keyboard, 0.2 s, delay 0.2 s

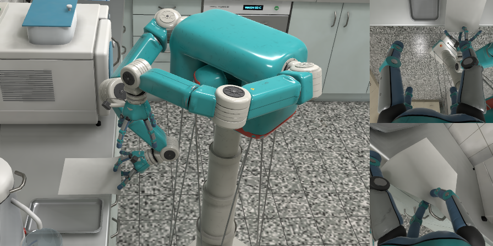R -189 1241 1413, -88 47 -6, -6 1 100, 126, tips 0 -98 106, 6 0 122, 0 99 106, -7 0 122. L -101 939 1240, 0 100 0, -75 0 66, 126, tips 0 73 123, 73 0 123, 0 -73 123, -73 0 123. Camera 1263, 3 58 81, 100 -5 0

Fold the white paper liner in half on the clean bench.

-
